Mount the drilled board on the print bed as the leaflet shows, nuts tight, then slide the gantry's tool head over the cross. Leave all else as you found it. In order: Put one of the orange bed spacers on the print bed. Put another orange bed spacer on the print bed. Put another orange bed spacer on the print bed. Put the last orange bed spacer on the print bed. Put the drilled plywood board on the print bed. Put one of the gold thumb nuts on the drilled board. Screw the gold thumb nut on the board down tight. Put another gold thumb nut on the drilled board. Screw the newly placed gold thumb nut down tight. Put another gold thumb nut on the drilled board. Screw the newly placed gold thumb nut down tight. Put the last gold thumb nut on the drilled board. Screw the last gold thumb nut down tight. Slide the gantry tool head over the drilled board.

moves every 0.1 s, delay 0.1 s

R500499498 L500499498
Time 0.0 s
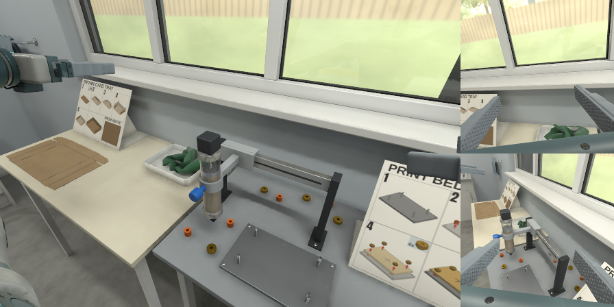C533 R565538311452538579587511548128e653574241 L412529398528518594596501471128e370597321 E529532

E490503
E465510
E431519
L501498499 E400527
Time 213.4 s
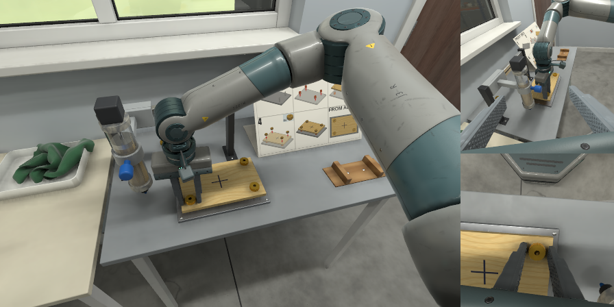C544 R472632339500600500404500472036e551536353 L406547297571544555562500421110e339587216 E486544

R501499500500429500500
R501499500501433500500
R501499499501452500500
hold
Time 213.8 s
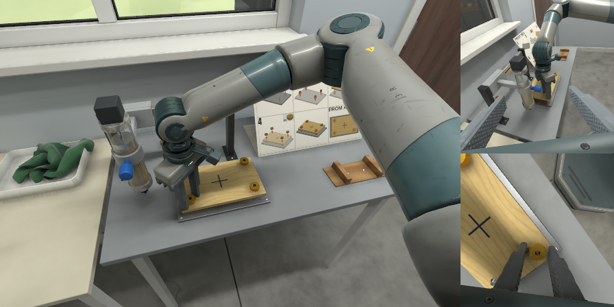C544 R472632339500600500455500411036e552537354 L406547297571544555562500421110e339587216 E486544

hold
R501499500500498500464
R501499500500500500500
hold
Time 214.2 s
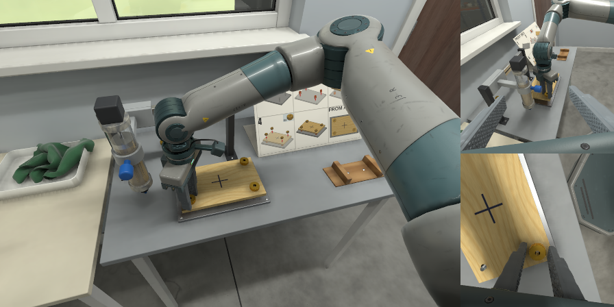C544 R472632339500600501476501403032e552538354 L406547297571544555562500421110e339587216 E486544

R501499500
R501499500500504500500
R501499500500520500500
R501499500500540500500e497495499
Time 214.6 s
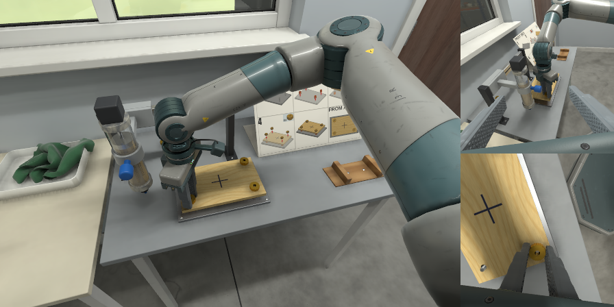C544 R472632339500600500474500404027e552538354 L406547297571544555562500421110e339587216 E486544

R501499500500555500500
R501499500500561500500
R501499500500562501500
R501499499500562501500e497496499
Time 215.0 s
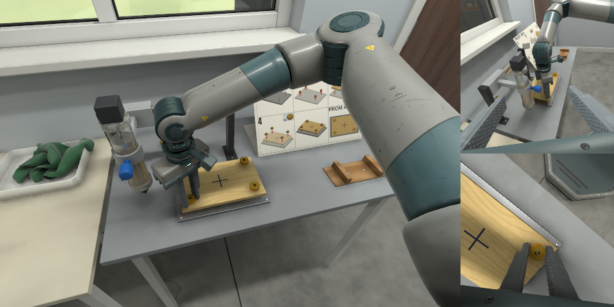C544 R472632339500600500423500436027e552536354 L406546297571544555562500421110e339587216 E486544

R501499499500562501500
R501499499500562501500
R501499499500562501500
R501499499500563501500e497496499
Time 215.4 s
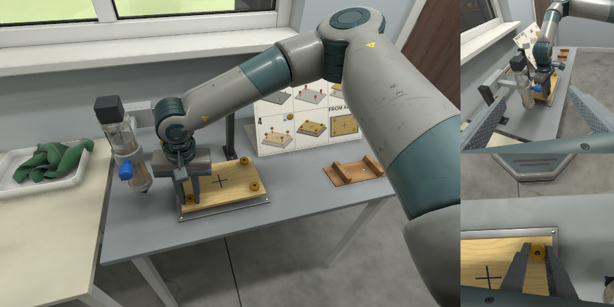C544 R472632339500600501400500504027e551535353 L405547297571544555562500421110e339587216 E486544

R500499499500563501500
R500499499500563501500
R500499500500563501500e497495499
R501499500500560501500
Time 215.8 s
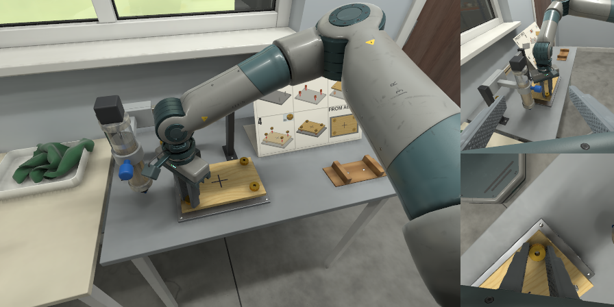C544 R472632339500600501428499569028e550534353 L405547297571544555562500421110e339587216 E486544

R501499500500543501500
R500499500500523501500
hold
R500499500500503500500
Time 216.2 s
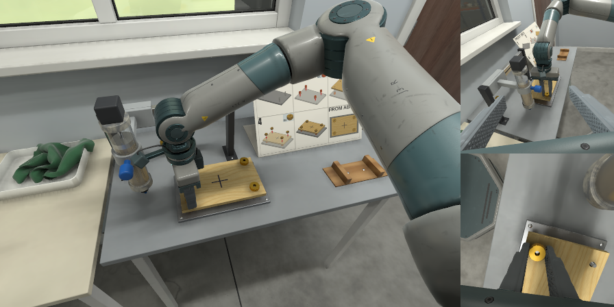C544 R472632339500600501466499594028e550532353 L405547297571544555562500421110e339587216 E486544

hold
hold
R501499500500509500500
R501499500500517501500
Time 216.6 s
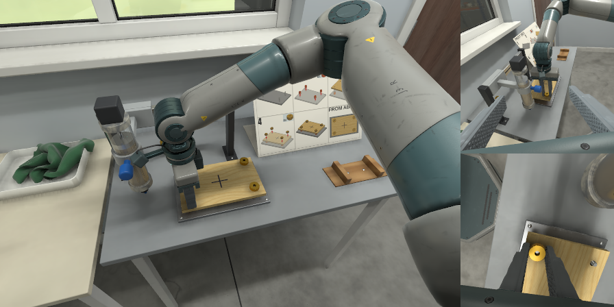C544 R472632339500600500467500594027e550532353 L405547297571544555562500421110e339587216 E486544

R501499500500516501500
hold
hold
hold
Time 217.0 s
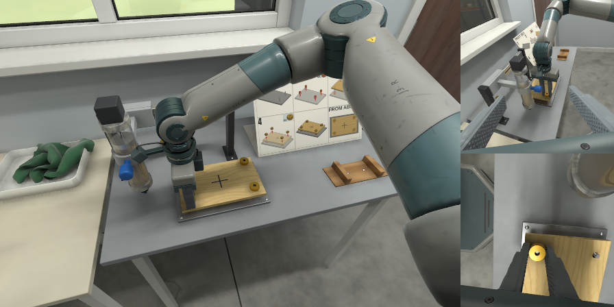C544 R472632339500600500482500598027e550532353 L405547297571544555562500421110e339587216 E486544

hold
R500499500501501500514
hold
R501499499500500500500
